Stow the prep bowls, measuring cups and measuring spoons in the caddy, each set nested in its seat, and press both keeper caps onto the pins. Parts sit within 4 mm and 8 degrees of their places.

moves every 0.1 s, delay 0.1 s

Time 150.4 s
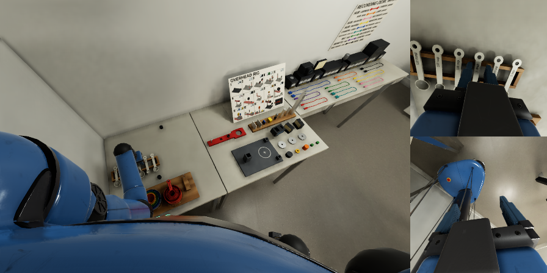C558 R559693247500600500598500479094e544624169 L404729346495599514592500538030e445654269 E512558

hold
hold
hold
L500499500500500500492
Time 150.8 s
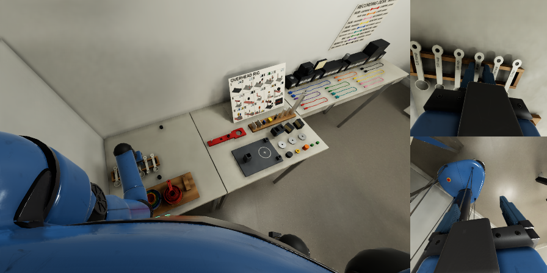C558 R559693247500600500598500479094e544624169 L404729346495599514592500538022e445654269 E512558

L500500500
L500500500500500500494
hold
hold
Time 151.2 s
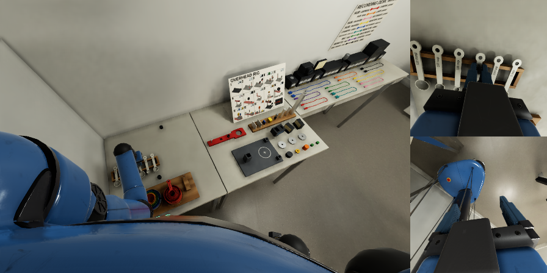C558 R559693247500600500598500479094e544624169 L404729346495599514592500538012e445654269 E512558

hold
L500496500500500500495
L499490500
L498481500
L499472500
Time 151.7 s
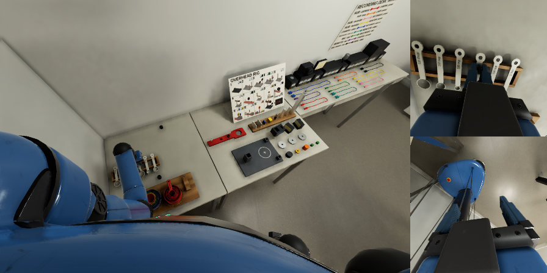C558 R559693247500600500598500479094e544624169 L404727346495599514592500538012e446654269 E512558

L503463500
L508457498
L516457495
L524461492
